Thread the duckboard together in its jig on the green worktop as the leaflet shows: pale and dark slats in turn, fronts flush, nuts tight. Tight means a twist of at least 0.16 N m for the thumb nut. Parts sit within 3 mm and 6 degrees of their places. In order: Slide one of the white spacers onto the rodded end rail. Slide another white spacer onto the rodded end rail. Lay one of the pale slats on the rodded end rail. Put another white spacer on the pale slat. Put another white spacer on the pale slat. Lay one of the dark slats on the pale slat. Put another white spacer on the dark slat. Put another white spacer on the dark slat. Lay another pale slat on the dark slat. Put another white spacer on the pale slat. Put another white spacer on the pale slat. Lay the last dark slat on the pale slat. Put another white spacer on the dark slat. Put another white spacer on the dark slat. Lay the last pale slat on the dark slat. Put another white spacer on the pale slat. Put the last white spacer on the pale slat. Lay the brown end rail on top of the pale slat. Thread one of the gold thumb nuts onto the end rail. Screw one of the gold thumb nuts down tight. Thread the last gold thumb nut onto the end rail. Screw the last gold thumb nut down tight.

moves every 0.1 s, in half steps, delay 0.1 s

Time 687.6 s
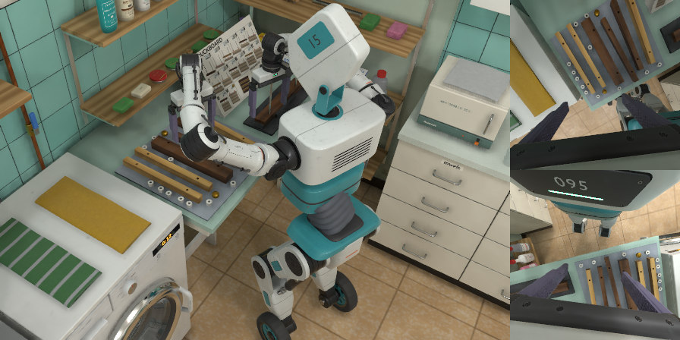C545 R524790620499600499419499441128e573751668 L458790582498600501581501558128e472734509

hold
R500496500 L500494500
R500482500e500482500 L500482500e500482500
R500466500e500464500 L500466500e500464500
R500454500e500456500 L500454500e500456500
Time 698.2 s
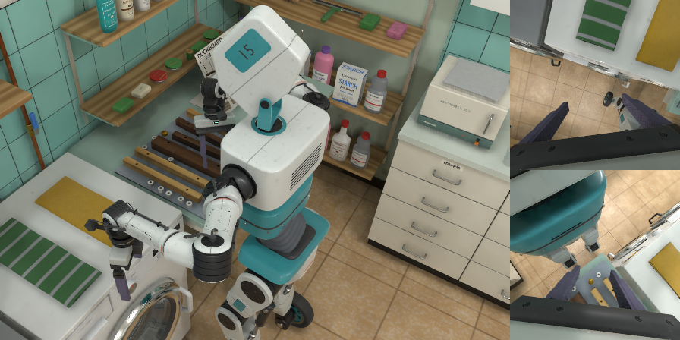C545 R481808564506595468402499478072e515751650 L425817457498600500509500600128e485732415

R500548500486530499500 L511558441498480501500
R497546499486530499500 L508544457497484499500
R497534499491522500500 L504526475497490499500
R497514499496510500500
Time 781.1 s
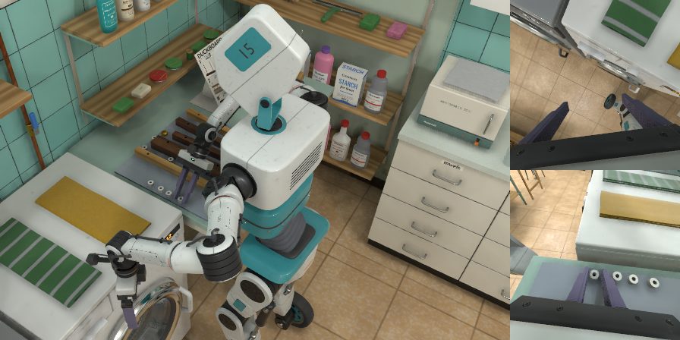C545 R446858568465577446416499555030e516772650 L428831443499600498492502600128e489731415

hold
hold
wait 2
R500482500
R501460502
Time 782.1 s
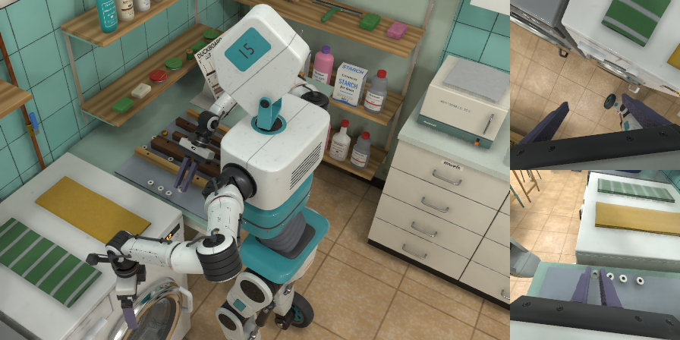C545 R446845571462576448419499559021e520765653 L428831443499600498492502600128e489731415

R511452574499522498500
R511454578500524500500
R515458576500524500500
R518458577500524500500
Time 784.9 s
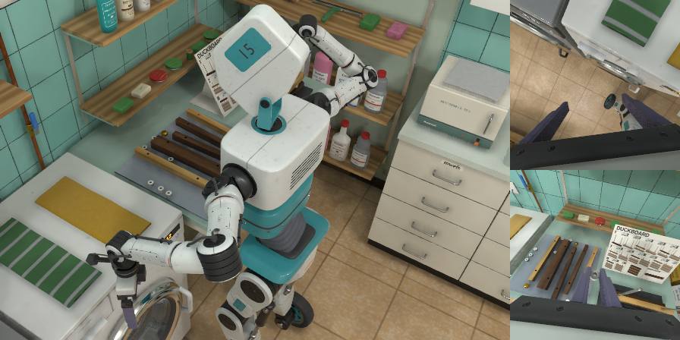C545 R511771661441576527542500591021e608771643 L428831443499600498492502600128e489731415

R532494583499522498500
R530500586500520500500
R532502587502520499500e498504501
R532502587502522499500
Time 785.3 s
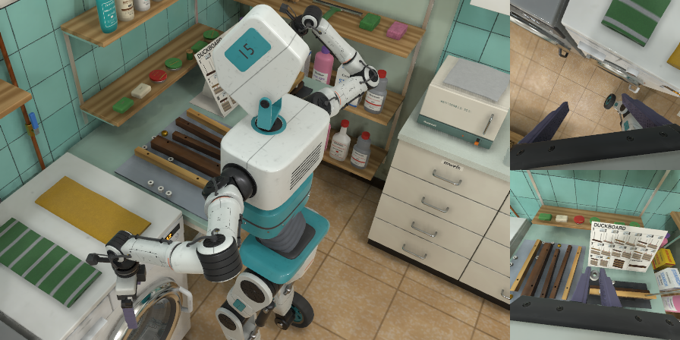C545 R519769681447577536557500582021e608771643 L428831443499600498492502600128e489731415

R535500588503522501500
R539500586503520501500
R542498584503520501500
R543500581502522499500
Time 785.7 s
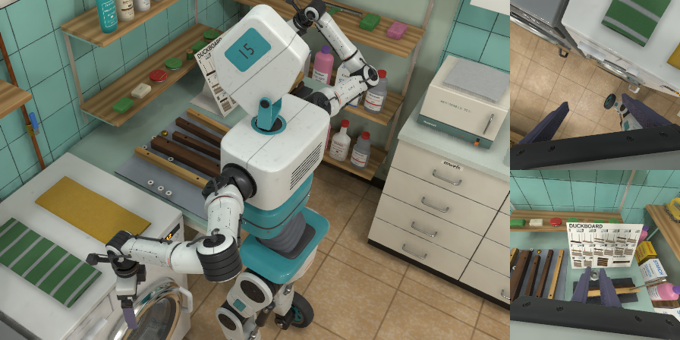C545 R527769700454577544569500572020e608770643 L428831443499600498492502600128e489731415

R546500579502522499500e492496507
R548498579502520499500
R551498579502520499500
R553502578502520499500
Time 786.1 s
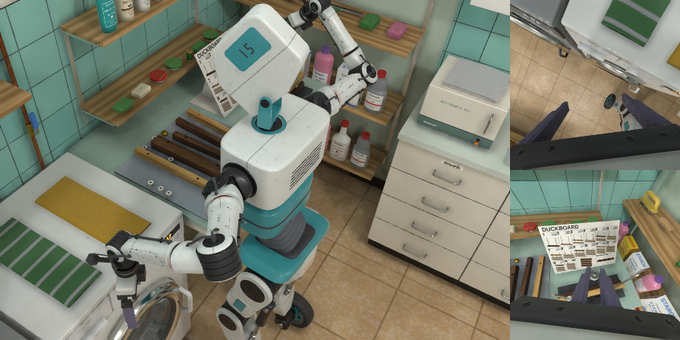C545 R536769716460577550579500562020e607769644 L427831443499600498492502600128e489731415

R553502576503520501500
R555502575503520501500
R555502570502520499500
R553504562502518499500
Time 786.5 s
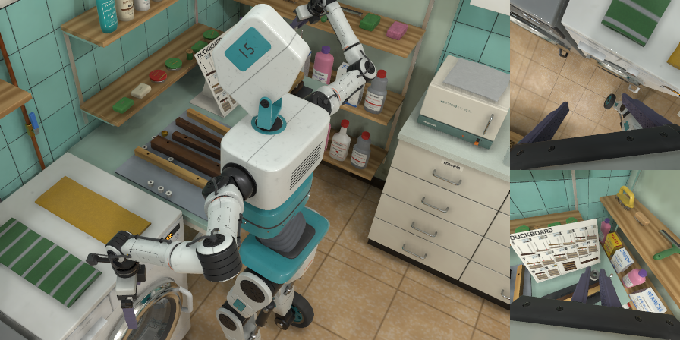C545 R550770734469577556588500548020e605766646 L428831443499600498492502600128e489731415

R539514545502514499500
R522522527
R510522510500504500500
R504516503
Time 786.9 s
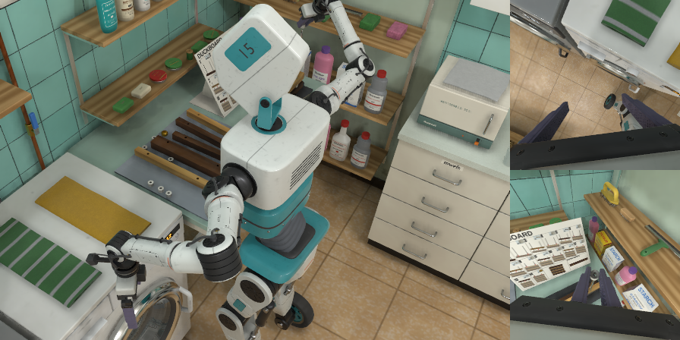C545 R557773743474577559591499541020e604764647 L428831443499600498492502600128e489731415

R500506500e499510498
hold
R500500500
hold
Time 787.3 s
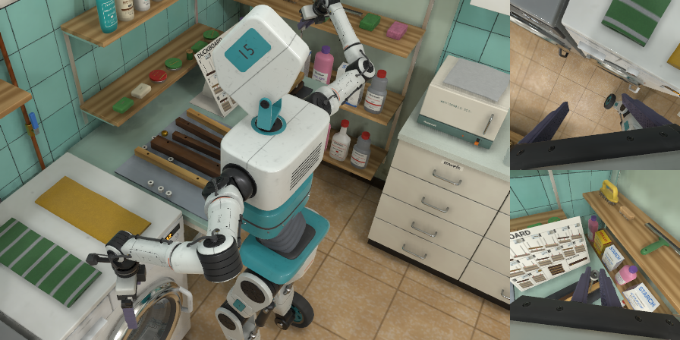C545 R558775743475577559592500540020e604766647 L428831443499600498492502600128e489731415

hold
R497502499
R496504500502500499500
R497506499
R499508498
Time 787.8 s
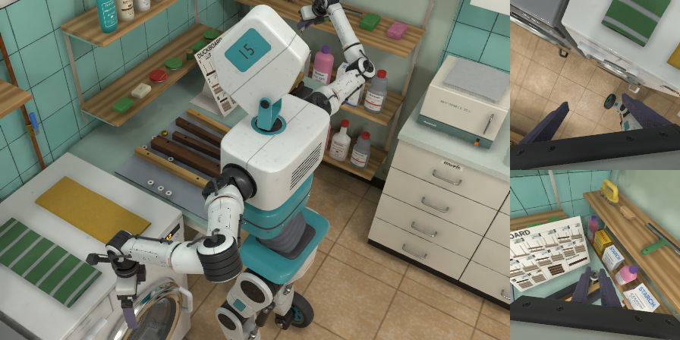C545 R557776743475576559592499540020e604766647 L428831443499600498492502600128e489731415

R500510500
R500510500
R500508500
R498508501
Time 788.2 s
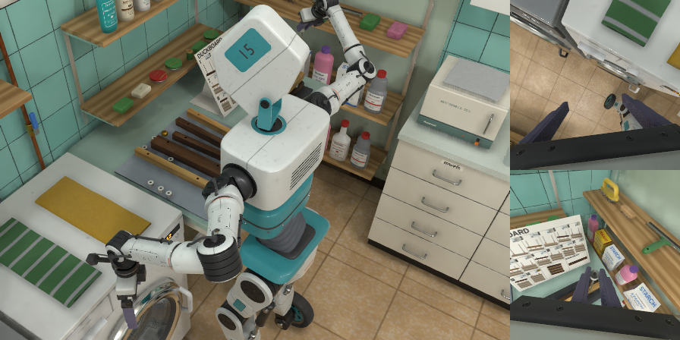C545 R557778743475576559592499540020e605766646 L428831443499600498492502600128e489731415

R498508501
R500510500
R500510500
R500512500
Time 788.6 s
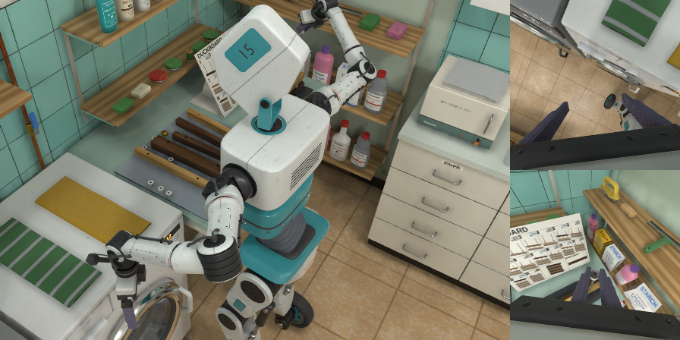C545 R557780743475576560592499540020e606767645 L428831443499600498492502600128e489731415

R498512501
R497512499
R499508498
R500504500
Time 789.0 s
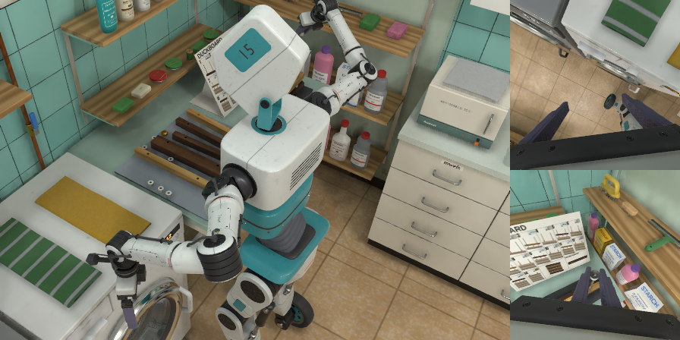C545 R557782743475576560592499540020e606768645 L428831443499600498492502600128e489731415

hold
hold
hold
R499508498
R500520500498500501500
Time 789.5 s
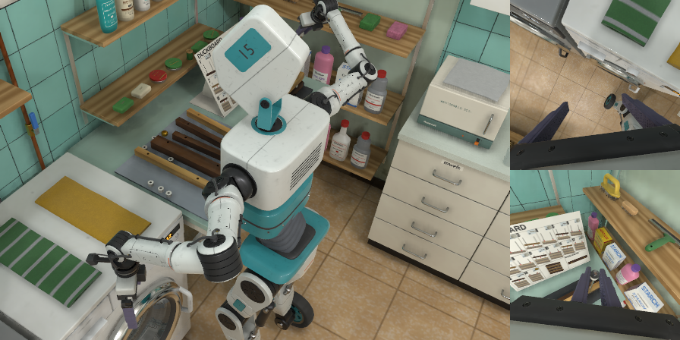C545 R557783743475576560592499540020e606768645 L428831443499600498492502600128e489731415

R500536500
R500546500
R502554499
R499554498
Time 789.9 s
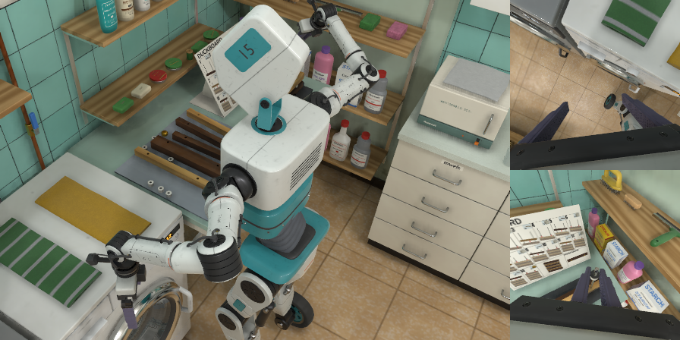C545 R557790743475577559592499540020e608769643 L428831443499600498492502600128e489731415

R499554498
R500552500
R500554500
R499554498
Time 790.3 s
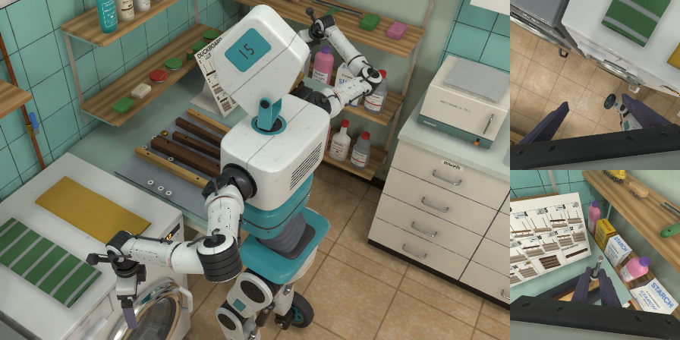C545 R557803743475577559592499540020e611771640 L428831443499600498492502600128e489731415

R499554498
R500554500
R500554500
R499552498
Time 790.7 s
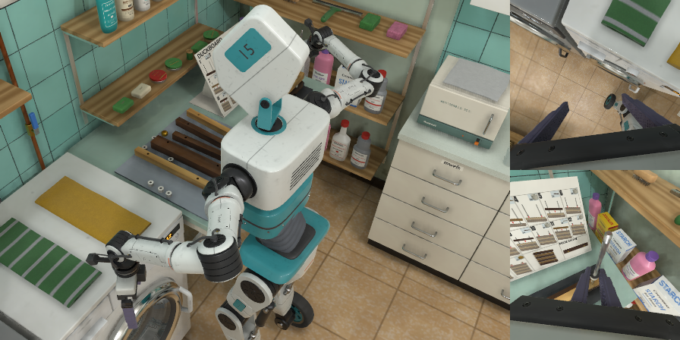C545 R557814743475577559592499540020e612772639 L428831443499600498492502600128e489731415

R499554498
R500554500
R500554500
R499552498
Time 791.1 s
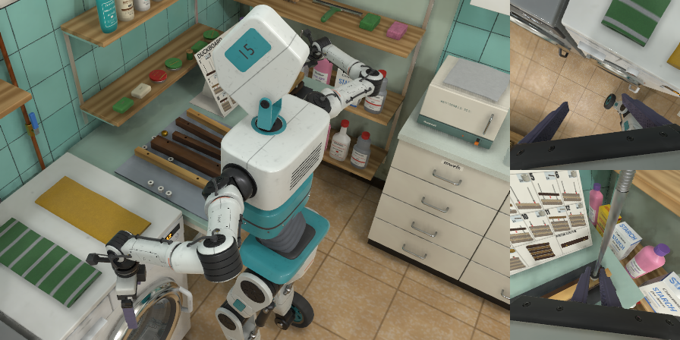C545 R557827743475577559592500540020e613771638 L428831443499600498492502600128e489731415

R499546498
R500536500
R500522500
hold
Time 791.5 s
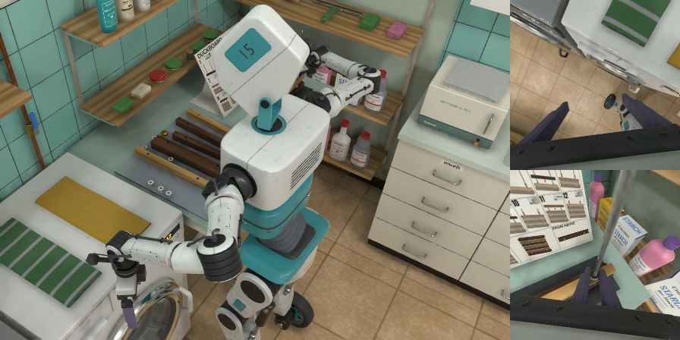C545 R557836743475577559592500540020e612771639 L428831443499600498492502600128e489731415

hold
hold
hold
R499500498500500500514
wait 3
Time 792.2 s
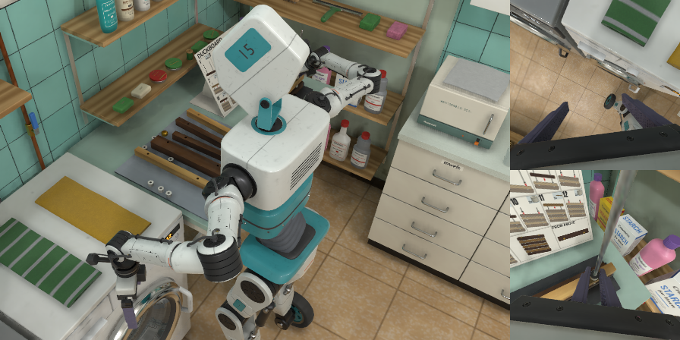C545 R557837743475577559592499540022e612770639 L428831443499600498492502600128e489731415

hold
hold
hold
R503496494
R507490484
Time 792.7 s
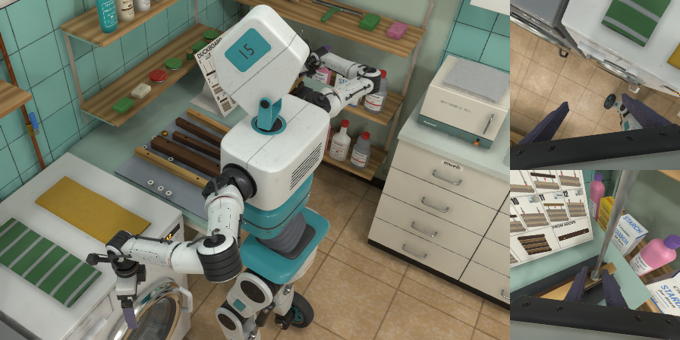C545 R557837743475577559592500540034e612770639 L428831443499600498492502600128e489731415

R513484474
R516478466
R517476465
R516478466
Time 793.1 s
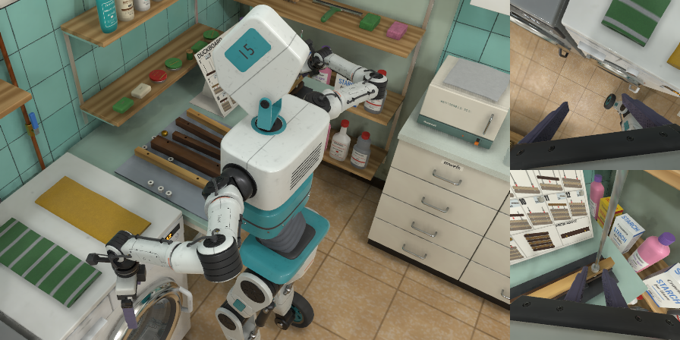C545 R560833736475577559592499540034e616772634 L428831443499600498492502600128e489731415

R511484475
R506488483
Re504508491
hold
